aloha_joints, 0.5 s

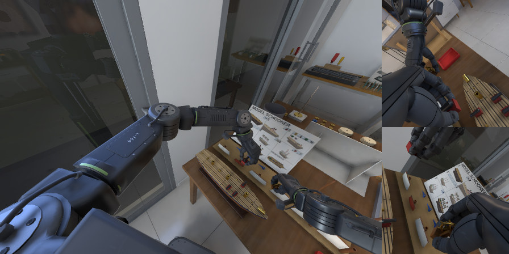R joints 79 69 -116 129 9 -50 88, 451 -224 989, 17 3 -98, 97 17 18, 11, tips 13 26 104, 20 50 105, 5 50 105, -8 36 47, -18 35 43. L joints 82 5 -98 61 124 -65 -75, 499 -90 1033, 0 0 -100, 50 86 0, 13, tips 13 -25 104, 20 -50 105, 5 -51 105, -9 -36 47, -18 -35 43. Torso joints 857. Base. Camera 131 27 1531, 67 26 -69, 35 -94 0
[1.437, 0.095, -1.719, 1.071, 2.164, -1.131, -1.316, 0.16, 0.013, -0.025, 0.104, 0.020, -0.050, 0.105, 0.005, -0.051, 0.105, -0.009, -0.036, 0.047, -0.018, -0.035, 0.043, 1.380, 1.199, -2.018, 2.253, 0.155, -0.879, 1.530, 0.14, 0.013, 0.026, 0.104, 0.020, 0.050, 0.105, 0.005, 0.050, 0.105, -0.008, 0.036, 0.047, -0.018, 0.035, 0.043, 0.857, 0.000, 0.000, 0.000]

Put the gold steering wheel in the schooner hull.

[1.433, 0.093, -1.718, 1.065, 2.162, -1.131, -1.321, 0.01, 0.015, -0.041, 0.099, 0.019, -0.042, 0.103, 0.005, -0.043, 0.102, -0.009, -0.035, 0.047, -0.018, -0.034, 0.044, 1.369, 1.195, -2.011, 2.249, 0.150, -0.879, 1.532, 0.00, 0.015, 0.043, 0.099, 0.019, 0.040, 0.102, 0.005, 0.043, 0.102, -0.008, 0.036, 0.047, -0.018, 0.035, 0.043, 0.808, 0.000, 0.000, 0.000]
